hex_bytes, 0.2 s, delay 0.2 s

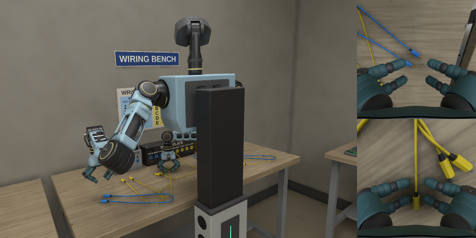R -74 579 1341, 1 100 -7, -100 0 -9, 22, tips 18 -18 109, 19 20 110, -19 20 109, -19 -19 109. L -360 471 1008, 5 100 -7, -83 0 -56, 34, tips 19 25 110, 19 -25 110, -19 -25 110, -19 25 109. Base. Camera 574, -1 19 98, 100 3 0

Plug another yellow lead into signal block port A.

7FC7FE807800800800F1F8008287FF8007DC7FF8007EA7FD800821801800800800800800800B18800800800800800800800800800800800800800800800
